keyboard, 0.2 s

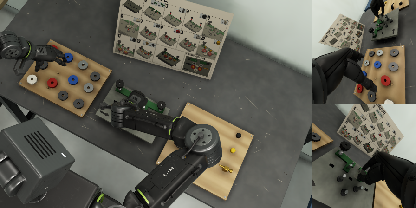R 21 1292 492, 4 100 5, 47 -6 88, 3, tips 13 27 104, 13 48 105, 6 38 53, -9 35 47, -18 35 43. L -283 1253 614, 0 100 0, -95 0 -30, 81, tips 13 10 103, 18 -89 104, 3 -90 105, -11 -90 102, -24 -88 86. Base. Camera 1396, 7 93 36, 100 -8 0

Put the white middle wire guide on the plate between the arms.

R> f9 x3
